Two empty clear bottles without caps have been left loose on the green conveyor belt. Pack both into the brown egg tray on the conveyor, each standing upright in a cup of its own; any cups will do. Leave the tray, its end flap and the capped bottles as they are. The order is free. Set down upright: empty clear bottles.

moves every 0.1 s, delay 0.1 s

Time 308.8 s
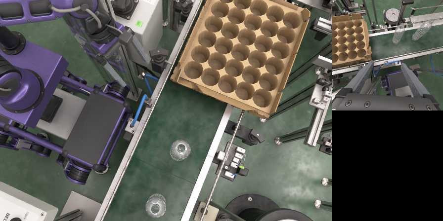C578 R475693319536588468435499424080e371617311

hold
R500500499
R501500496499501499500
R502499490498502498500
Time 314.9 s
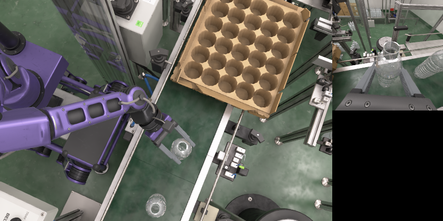C578 R512727267562560449437500423056e406639271

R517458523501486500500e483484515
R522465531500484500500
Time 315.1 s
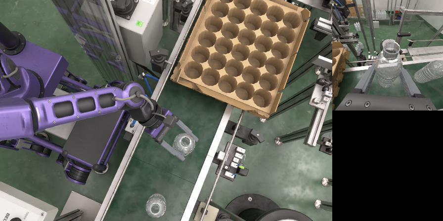C578 R514717271565561455443500418056e401634275

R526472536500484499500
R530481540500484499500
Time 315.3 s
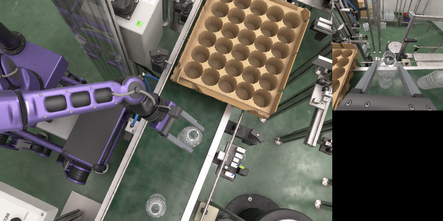C578 R519709277570561463453500412057e399632278

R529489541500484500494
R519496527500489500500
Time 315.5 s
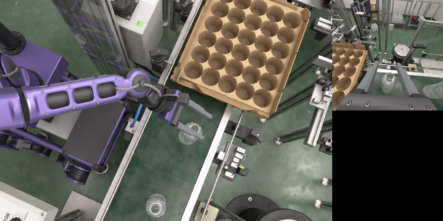C578 R525704286574561471464500407051e401633277

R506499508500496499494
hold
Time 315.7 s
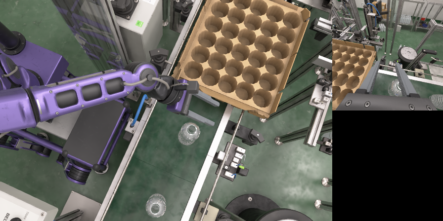C578 R530703293576561478473500404045e404635276

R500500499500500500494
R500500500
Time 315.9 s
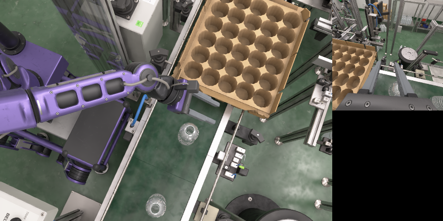C578 R530703293577560479473500404039e404635276

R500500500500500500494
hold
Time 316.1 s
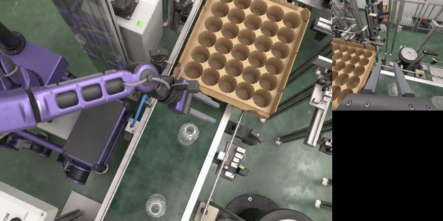C578 R530703293577561479473500404033e404635276

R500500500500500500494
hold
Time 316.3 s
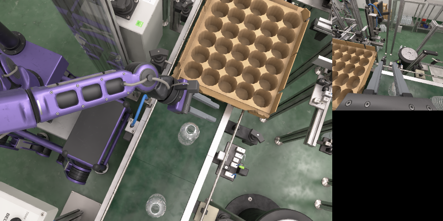C578 R530703293577560479473500404027e404635276

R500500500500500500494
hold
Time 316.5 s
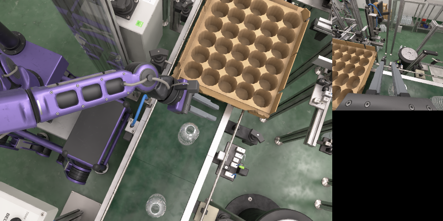C578 R530703293577561479473500404021e404635276

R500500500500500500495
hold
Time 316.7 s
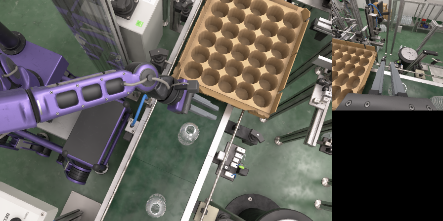C578 R530703293577560479473500404015e404635276

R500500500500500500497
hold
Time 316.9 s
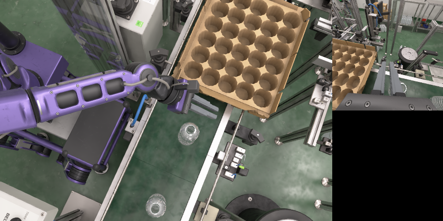C578 R530703293577560479473500404010e404635276

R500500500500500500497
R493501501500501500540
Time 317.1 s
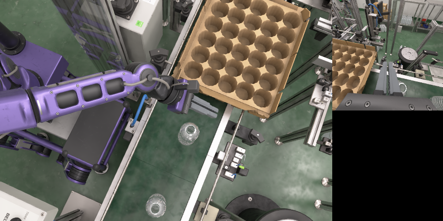C578 R530703293577560479473500404004e404635276

R481501502500501500540
R468502504500502500540
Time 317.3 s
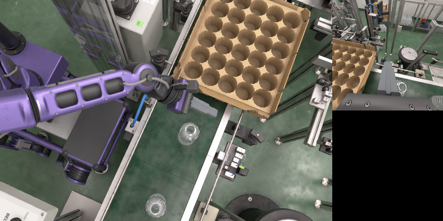C578 R529703293577561478473500404000e403634277

R458506504500504500540
R453511503500505500540
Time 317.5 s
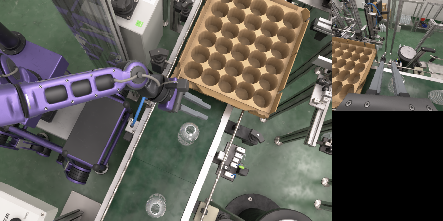C578 R522703294576560477472500404028e398631279

R451517501500506500539
R458525498500505500500
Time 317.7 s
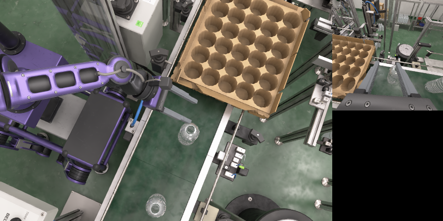C578 R512706295576560474468500405055e391626283

R470533493500504500500
R484534489501504501500
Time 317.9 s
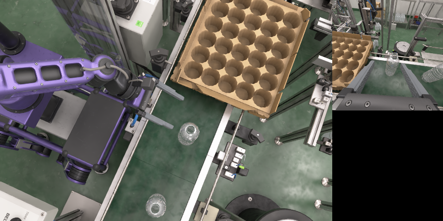C578 R502711294575560471464499407080e386624286

R496529490
R502519493
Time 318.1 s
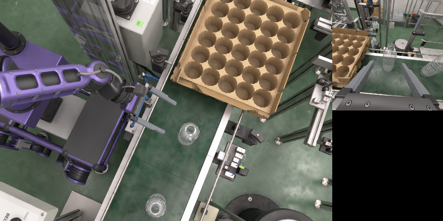C578 R498719292574560469462500408080e388627282

R501509496
hold
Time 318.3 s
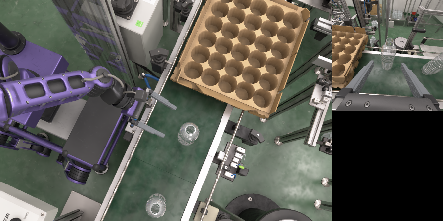C578 R498723290574560469461500408080e391630277

hold
hold
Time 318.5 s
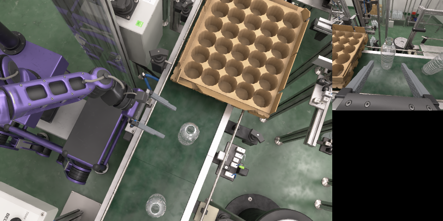C578 R498724290573560469461500408080e391630277

R510506496
R520513492
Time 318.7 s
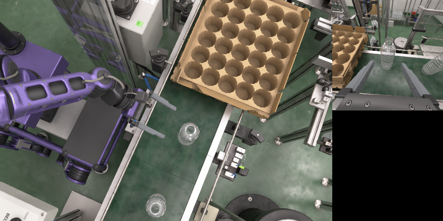C578 R498724290573560469461500408080e391630277

R527519489
R529520488
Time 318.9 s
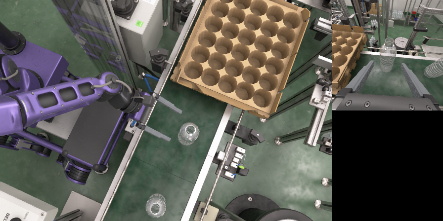C578 R504727288573561469461500408080e396633273

R528520487
R525517489
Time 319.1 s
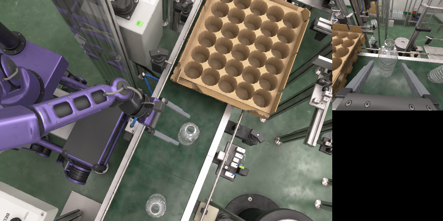C578 R511732285573561469461500408080e403639269

R520513492
R514510494
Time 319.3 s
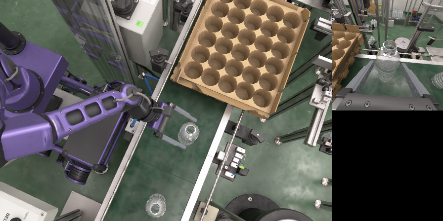C578 R516736282573561469461500408080e408644265

R507505497
hold
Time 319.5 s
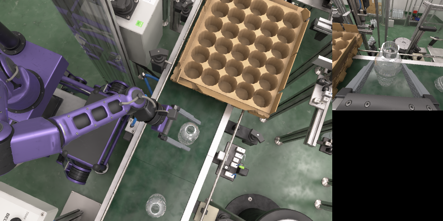C578 R519737281573561469461500408080e410647264

hold
R500500500499500500494
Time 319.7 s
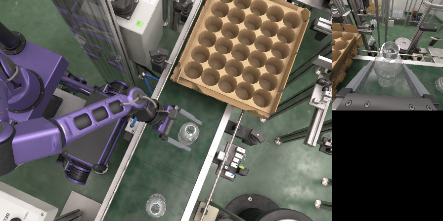C578 R519737281573560469461500408080e411648264

hold
R500500500500500500494
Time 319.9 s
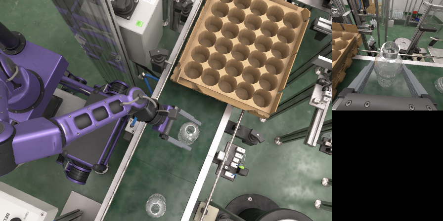C578 R519737281573560469461500408074e411648264

hold
R500500500500500500494
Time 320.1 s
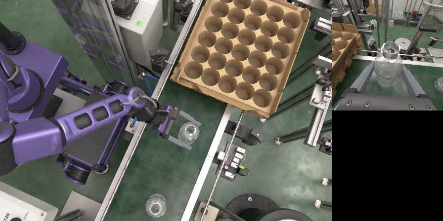C578 R519737281573560469461500408069e411648264

hold
R500500500500500500494
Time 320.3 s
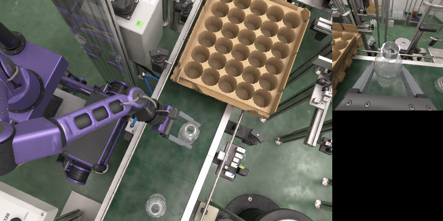C578 R519737281574560469461500408063e411648264

hold
R500500500500500500494
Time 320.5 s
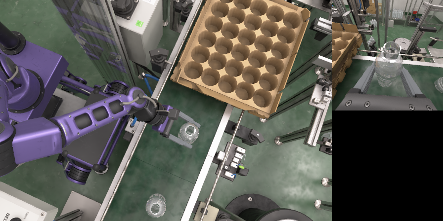C578 R519737281574560469461500408060e411648264

hold
R500500500500500500494
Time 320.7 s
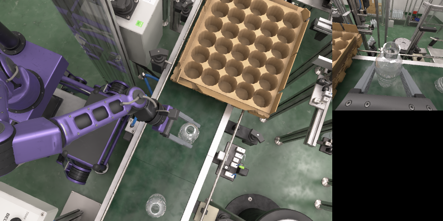C578 R519737281574560469461500408058e411648264

hold
R499500500500500500504
hold
R500500500
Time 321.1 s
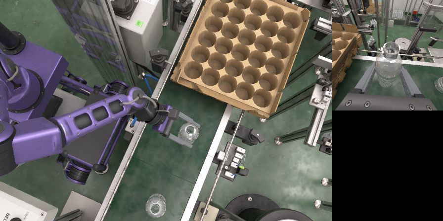C578 R519737281574560469461500408057e411648264

R501498500
R501487500
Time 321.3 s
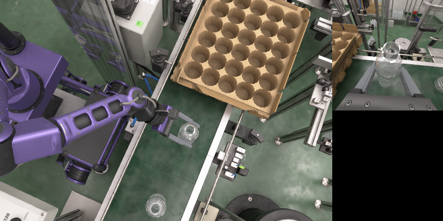C578 R519737281573560469461500408057e411648264

R501473501
R503461504500497500500
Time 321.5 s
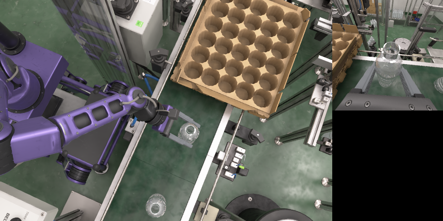C578 R519735281573560469461500408057e410646265

R506455507500494500500
R510454513501492500500
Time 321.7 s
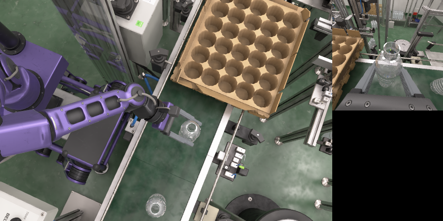C578 R519727282574560470463500407057e406641269

R515457519501491500500e488480523
R520463526500489499500e498488518
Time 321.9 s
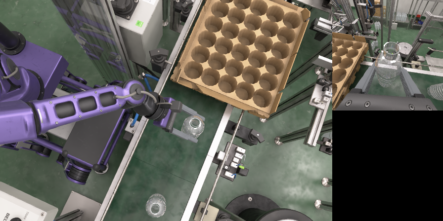C578 R521717285575561475468500405057e402635273

R524471533500489499500
R528481537500489500500
